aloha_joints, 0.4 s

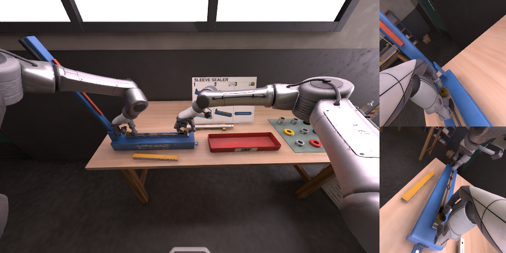R joints 88 42 -85 97 107 -43 -21, 639 21 91, 0 -2 -100, 5 100 -2, 14, tips 16 29 122, 18 73 123, 7 46 76, -11 44 68. L joints 101 57 -112 89 -96 89 -44, 623 323 92, -1 0 -100, -6 -100 0, 14, tips 16 -29 122, 18 -72 124, 7 -46 76, -11 -45 67. Torso joints 702. Base. Head 0 40. Camera 142 0 550, 76 0 -65, 0 -100 0
[1.755, 0.988, -1.950, 1.550, -1.680, 1.549, -0.774, 0.13, 0.016, -0.029, 0.122, 0.018, -0.072, 0.124, 0.007, -0.046, 0.076, -0.011, -0.045, 0.067, 1.541, 0.725, -1.488, 1.688, 1.859, -0.758, -0.375, 0.14, 0.016, 0.029, 0.122, 0.018, 0.073, 0.123, 0.007, 0.046, 0.076, -0.011, 0.044, 0.068, 0.702, 0.000, 0.000, 0.000, -0.001, 0.698]

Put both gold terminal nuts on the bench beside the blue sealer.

[1.785, 1.122, -1.967, 1.768, -1.926, 1.287, -1.127, 0.13, 0.016, -0.029, 0.122, 0.017, -0.072, 0.123, 0.007, -0.047, 0.080, -0.011, -0.043, 0.071, 1.489, 0.775, -1.555, 1.914, 1.091, -0.749, 0.743, 0.13, 0.016, 0.029, 0.122, 0.018, 0.071, 0.123, 0.007, 0.047, 0.080, -0.010, 0.043, 0.071, 0.704, 0.000, 0.000, -0.001, -0.002, 0.698]
